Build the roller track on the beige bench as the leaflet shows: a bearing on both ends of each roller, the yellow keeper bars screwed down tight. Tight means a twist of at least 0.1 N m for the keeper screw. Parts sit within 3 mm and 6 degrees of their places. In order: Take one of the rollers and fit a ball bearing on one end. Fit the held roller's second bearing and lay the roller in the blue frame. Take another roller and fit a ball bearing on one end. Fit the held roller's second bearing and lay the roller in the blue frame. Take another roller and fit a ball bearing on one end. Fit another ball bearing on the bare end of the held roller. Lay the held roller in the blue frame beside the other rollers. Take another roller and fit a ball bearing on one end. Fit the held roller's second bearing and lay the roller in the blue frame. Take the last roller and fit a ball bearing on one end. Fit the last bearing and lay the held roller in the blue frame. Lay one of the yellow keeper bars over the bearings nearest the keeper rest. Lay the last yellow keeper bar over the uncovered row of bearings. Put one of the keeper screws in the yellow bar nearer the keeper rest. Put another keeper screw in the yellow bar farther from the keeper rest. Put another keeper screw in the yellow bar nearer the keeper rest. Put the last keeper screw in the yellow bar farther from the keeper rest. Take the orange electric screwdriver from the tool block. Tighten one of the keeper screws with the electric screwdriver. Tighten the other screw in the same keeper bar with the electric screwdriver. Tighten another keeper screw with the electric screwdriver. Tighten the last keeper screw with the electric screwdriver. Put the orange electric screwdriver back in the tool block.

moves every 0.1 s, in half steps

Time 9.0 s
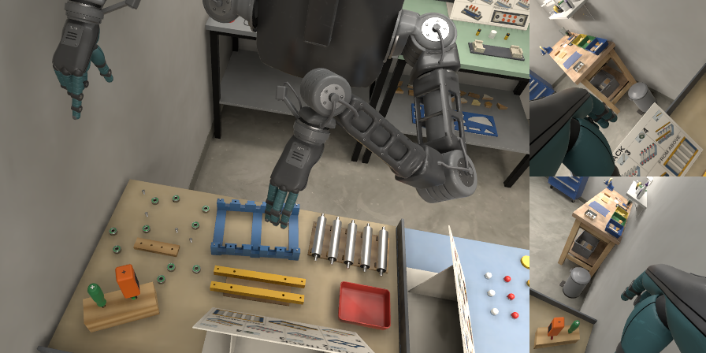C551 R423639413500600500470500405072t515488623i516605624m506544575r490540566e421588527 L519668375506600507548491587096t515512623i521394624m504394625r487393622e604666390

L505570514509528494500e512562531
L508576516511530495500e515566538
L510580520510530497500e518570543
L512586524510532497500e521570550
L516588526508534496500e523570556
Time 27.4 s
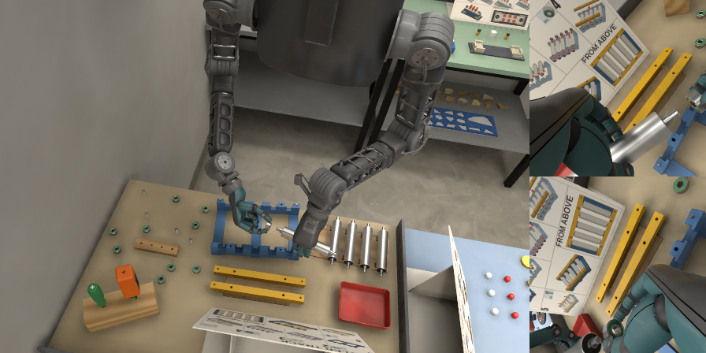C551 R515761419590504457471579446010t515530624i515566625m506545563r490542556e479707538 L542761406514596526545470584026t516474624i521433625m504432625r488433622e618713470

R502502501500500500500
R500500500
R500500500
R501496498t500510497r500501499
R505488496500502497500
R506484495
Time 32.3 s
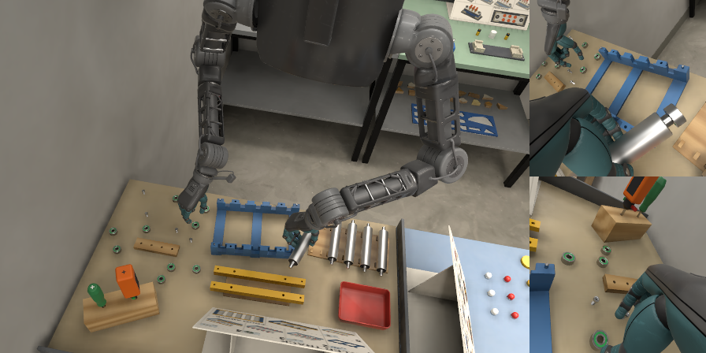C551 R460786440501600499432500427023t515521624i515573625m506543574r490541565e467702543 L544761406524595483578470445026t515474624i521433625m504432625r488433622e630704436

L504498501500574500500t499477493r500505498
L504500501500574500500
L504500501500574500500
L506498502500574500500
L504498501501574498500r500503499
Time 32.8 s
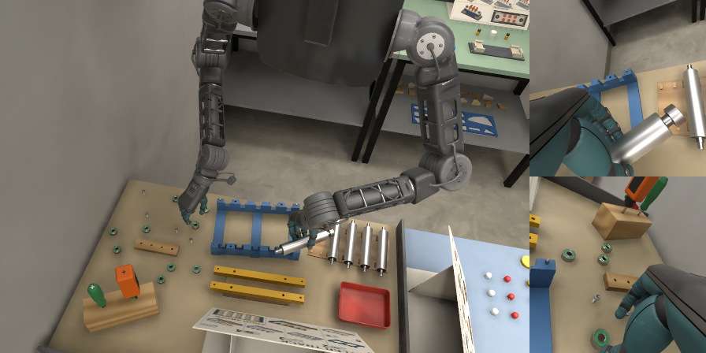C551 R460787440501600500432500427023t515521624i515573625m506543574r490541565e468703543 L545761406508596472529470409026t515474624i520433625m504433625r487433621e627700426

L504498501501574498500
L506498499500574500500
L507498497500572500500e488490476
L507500497498568499500
L503500500500554500500
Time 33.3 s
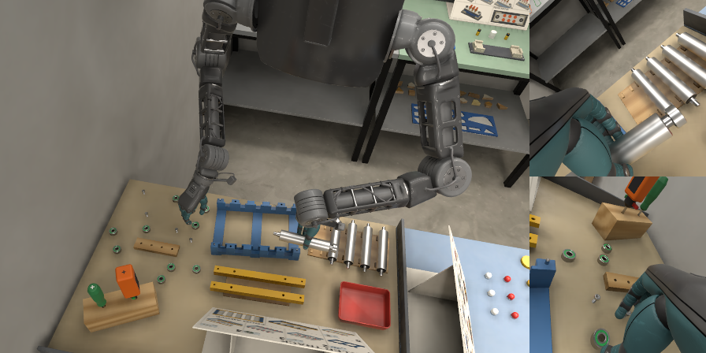C551 R460787440501600500432500427023t515521624i515573625m506543574r490541565e468703543 L546761405491595472470470409026t515474624i520433625m504432625r487433621e624697419

L503498500500540500500
L503498500500522500500
hold
hold
hold
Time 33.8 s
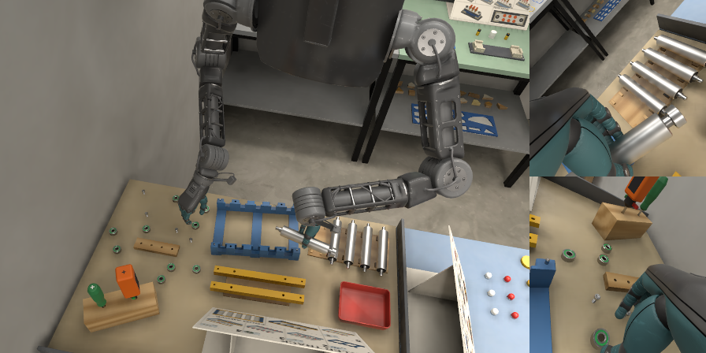C551 R460787440501600500432500427023t515521624i515573625m506543574r490541565e468703543 L546761406487596474458470414026t515474624i520433625m504432625r487433621e623696417

R500518497
R498536496
R500544497
R500538500
R500530500
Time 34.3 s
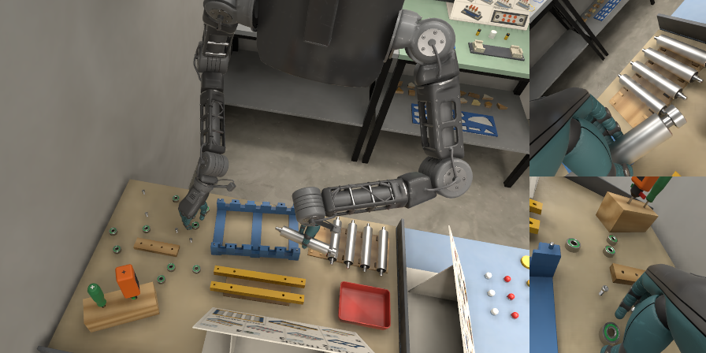C551 R460795440501600500432500427023t515521624i515573625m506543574r490541565e470705540 L546761406487596474458470414026t515474624i520433625m504432625r487433621e623696417

R500522500
R500512500
R500504500
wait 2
Rt500504500i500496500
hold
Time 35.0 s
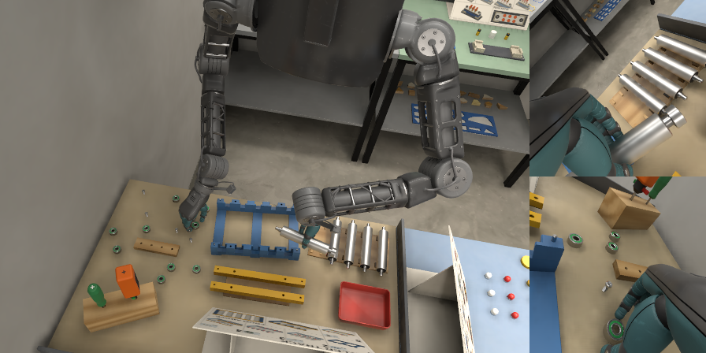C551 R460798440501600500432500427022t515521624i515572625m506543574r490541565e470706539 L546761406487596474458470414026t515474624i520433625m504432625r487433621e623696417

Rt500504500i500496500
Rt500503500i500496500
Rt500503500i500496500
Rt500503500i500496500
Rt500503500i500495500
Rt500503500i500495500
Rt500499500i500497500
Rt500503499i501496499
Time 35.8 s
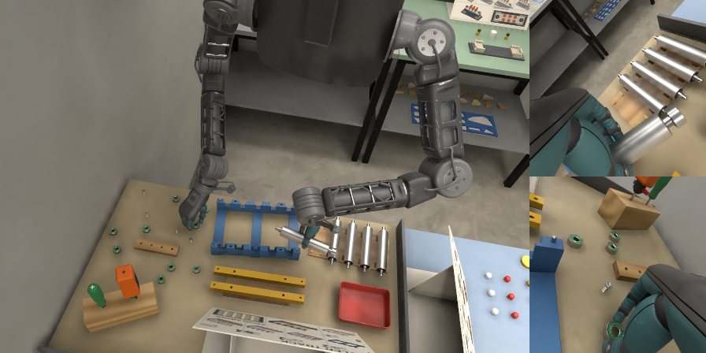C551 R460797440501600500432500427012t515527624i515565626m506543574r490541565e470706539 L546761405487596474458470414026t515474624i520433625m504432625r487433621e623696417

Rt500508498i501492497m500500497r500500498
Rt501512497i502489497r500500497
R500490500m500500497e490496503
R500472500m500500497r500500497e487492511
R496442499499502492500m500500497r500500497e474482523
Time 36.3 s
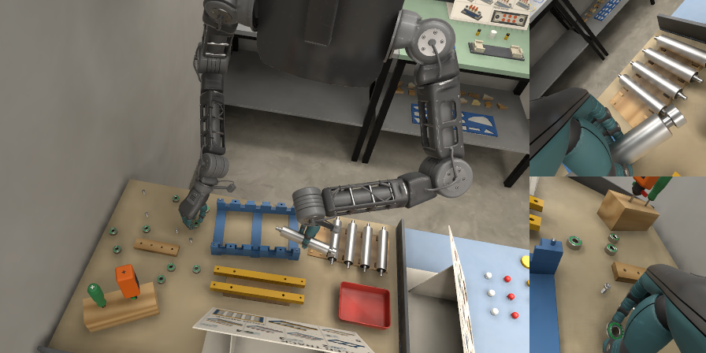C551 R460795440500600500432500427011t515528624i516564625m507543570r490541562e469705539 L546761405487596474458470414026t515474624i520433625m504432625r487433621e623696417

R494414501496510472500m500500497e454468533
R496396499494514454500m500500497r500501497
R504392495492518443500
R525404486491518437500m500500497r500501497
R550426479491520434500
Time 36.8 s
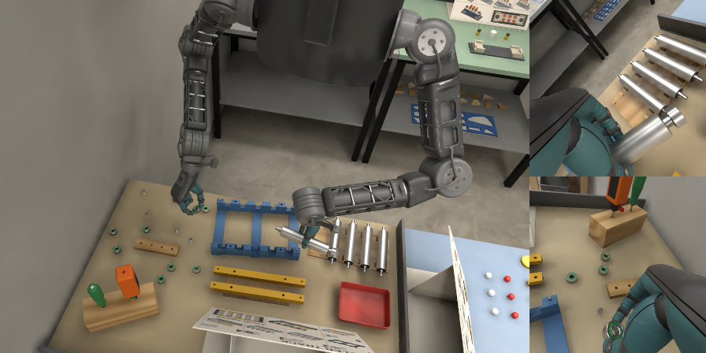C551 R462771439537592492428523435011t515528624i516564625m507544566r490542558e456696547 L546761406487596474458470414026t515474624i520433625m504432625r487433621e623696417

R569452473491520434500 L501498498
R581474470493520435500m500501498r500501499e501508491
R585488468493520435500
R588492467491520434500
R591492467491520434500
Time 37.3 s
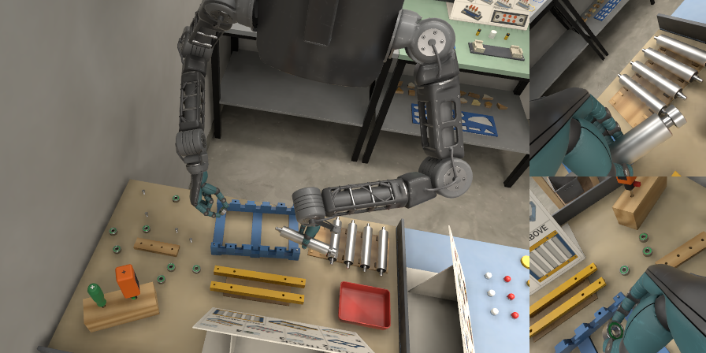C551 R484763431578557476441557443011t515528624i516564625m507545563r490543556e458698545 L546761405487596474458470414026t515474624i520433625m504432625r487433621e623696417

R593494466491520437500
R600496464491520437500
R604496462492518440500
R595498465492514453500
R573500471496510472500 Lt501477493i500513496
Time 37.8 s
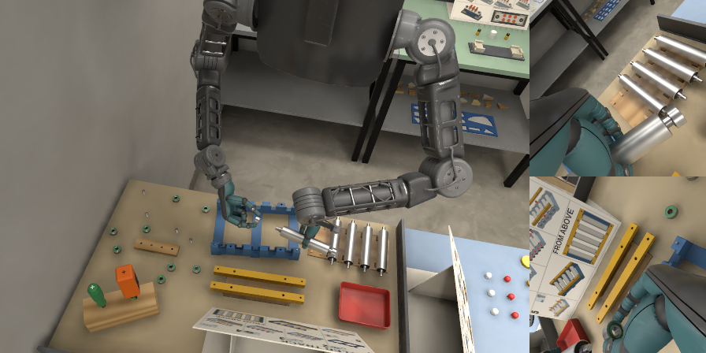C551 R509760421591510460468577445011t515528624i516564625m507545563r490543556e468705539 L546761405487596474458470414026t515474624i520433625m504432625r487433621e623696417

R546502481499504487500
R520500490501502496500
hold
R500500503500500500500t502510498
hold
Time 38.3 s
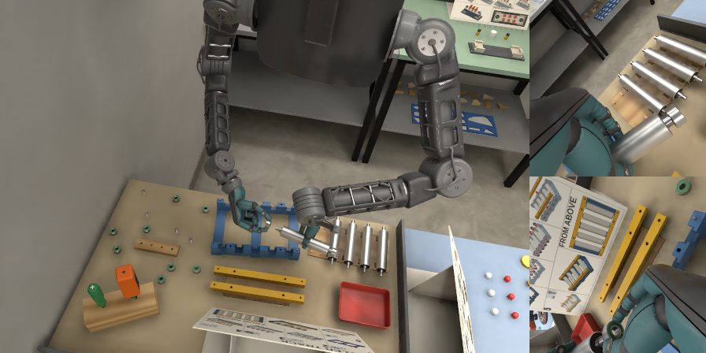C551 R515759418591504458471579446011t515528624i516564625m507545563r490543556e472707537 L546761405487596474458470414026t515474624i521433625m504432625r487433621e623696417

hold
R512504494
R523506489498500499500
R527504487
R520502492
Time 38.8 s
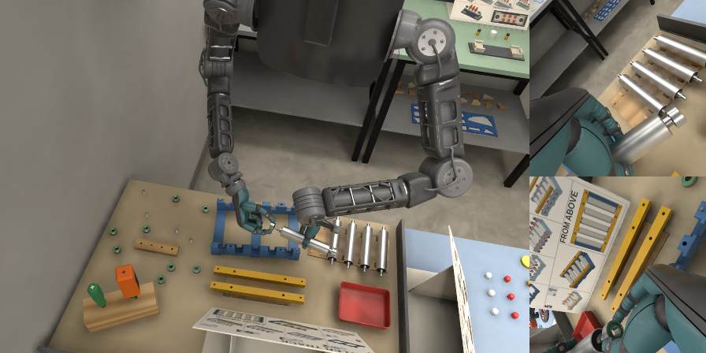C551 R518760417591503458472579445011t516528624i516564625m507545563r490543556e474708536 L546761405487596474458470414026t515474624i521433625m504432625r487433621e623696417

R515500493
R513500492
R509500494
hold
hold
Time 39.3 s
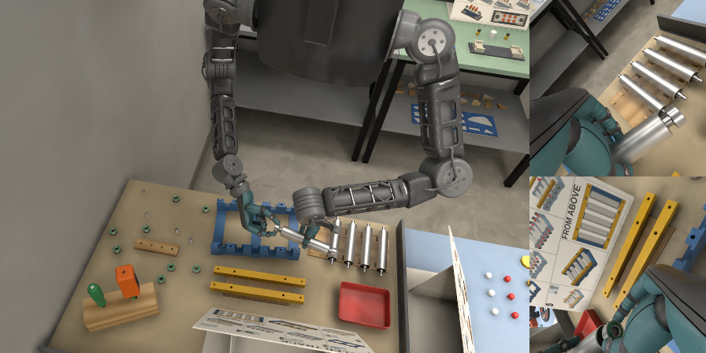C551 R521760416591503458472578445011t516529624i516564625m507545563r490543556e476708535 L546761405487596474458470414026t515474624i521433625m504432625r487433621e623696417

hold
Rt500505499i500495499
Rt499500500i500499500
Rt500498500i500502500
Rt500496500i500504500
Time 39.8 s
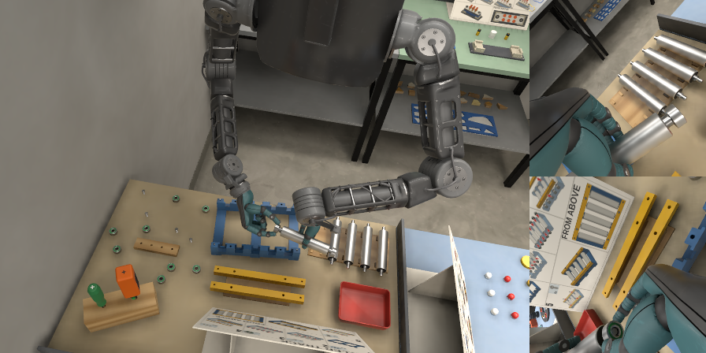C551 R521760416591503458472578445013t516527624i515566626m507545563r490543556e476708535 L546761405487596474458470414026t515474624i521433625m504432625r487433621e623696417

Rt500493500i500508500m500500502r500499502
Rm500500506r500499505
Rm500498507r500497506
Ri500501500m500499507r500498506
Rm500500505r500499505
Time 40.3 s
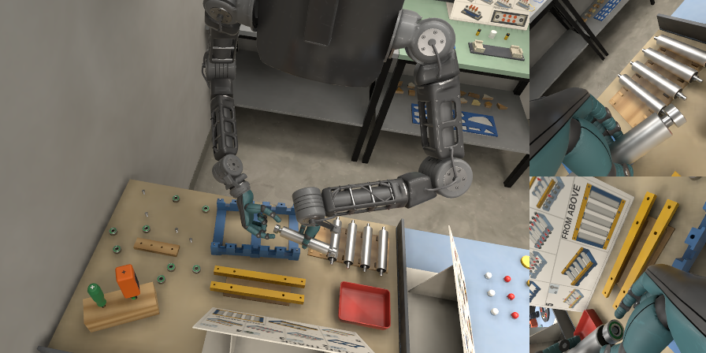C551 R521760416591503458472579445023t516520624i515573626m507543570r490540562e476708535 L546761405487596474458470414026t515474624i521433625m504432625r487433621e623696417

hold
R489500505m500500502
R468500514r500500501
R435502522503498507500
R403504521503494520500
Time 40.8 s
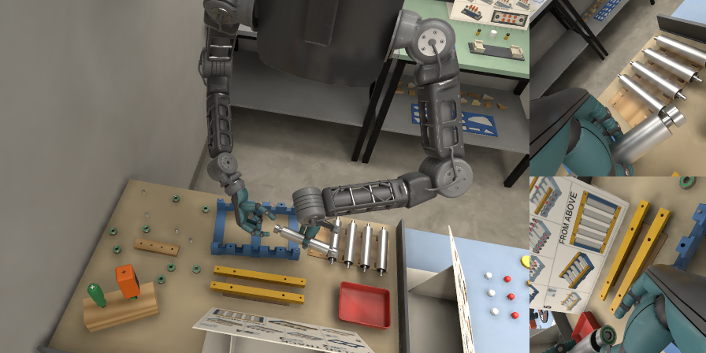C551 R515761418591505458471578445023t516520624i515573626m507543574r490540566e472707537 L546761405487596474458470414026t515474624i521433625m504432625r487433621e623696417

R383506514504490532500 L488502506502492501500
R376510504505488541500 L467506515503478502500
R374514497507486545500 L446510527508462503500
R373516492506484549500 L430514536511450505500
R374516490507484552500 L425516539511442508500
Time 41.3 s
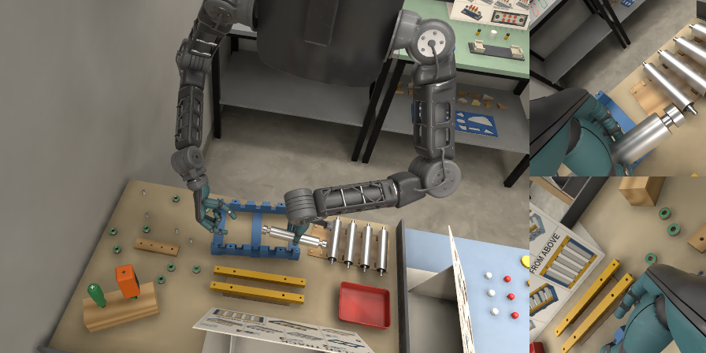C551 R484765420587538469451567445023t516520624i515573626m507543574r490540566e455702536 L537763410491596475480474406026t515474624i521433625m504432625r487433621e617700420

R375516491507484552500 L426514540511438508500
R377516492508484553500 L430512536511436508500
R378516491507482555500 L431512534511436508500
R379516489507482555500 L434514534513436509500
R380520492507484555500 L435514535512436511500
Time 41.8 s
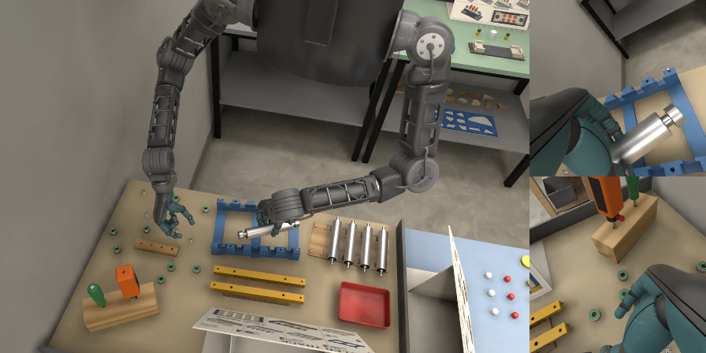C551 R452770418564576484433543439023t516520624i515573626m507543574r490540566e441698529 L519767420497598482534484407026t515474624i521433625m504432625r487433621e609707430

R380520492507484555500 L437512533510436510500
R381520493507484555500 L437512533511436508500e479524564
R380520492507484552500 L435512532511436508500
R380522492506484549500 L434514534511436508500
R384526493507486545500 L433514535510436510500
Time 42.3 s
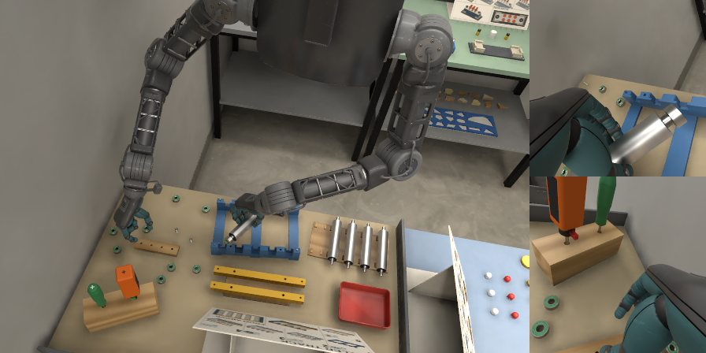C551 R420777417525597496429515431023t516520624i515573626m507543574r490540566e435696522 L502771429498600491580496440026t515474624i521433625m504432625r487433621e604713446

R391534493505488541500 L430516536510436510500
R416544496504492532500 L431524537510438510500
R454550499502494521500 L433536535511440508500
R486540499502496511500 L448544527508452506500e465500551
R497522500 L470548518504470505500e480500520
